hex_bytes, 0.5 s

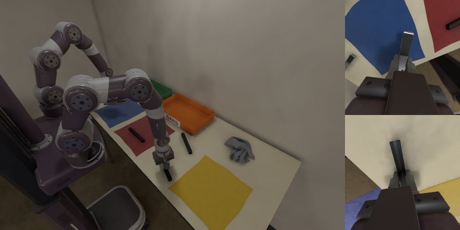R -61 741 499, 0 100 0, 91 0 41, 20. L -418 626 949, 0 100 0, 6 0 -100, 21. Base. Camera 760, -2 62 78, 100 3 0

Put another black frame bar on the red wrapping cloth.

80C80D75A800800800FF1804802800800800800DFF800800800
